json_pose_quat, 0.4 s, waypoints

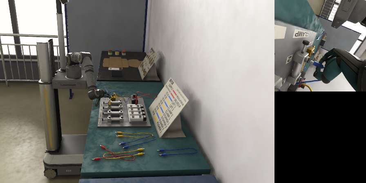R 382 -289 85, 85 33 -41, -32 94 8, 2, tips 15 28 90, 16 46 92, 5 38 53. Base. Camera 387 -1957 832, 11 92 -39, 99 -10 6
{"arm": {"position": [0.382, -0.289, 0.085], "rotation": [0.528, -0.117, 0.833, 0.122], "gripper": 0.002, "thumb": [0.015, 0.028, 0.090], "index": [0.016, 0.046, 0.092], "middle": [0.005, 0.038, 0.053]}, "base": [0.000, 0.000, 0.000]}

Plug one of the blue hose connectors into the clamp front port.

{"arm": {"position": [0.381, -0.290, 0.080], "gripper": 0.000, "thumb": [0.016, 0.038, 0.085], "index": [0.018, 0.037, 0.086]}}
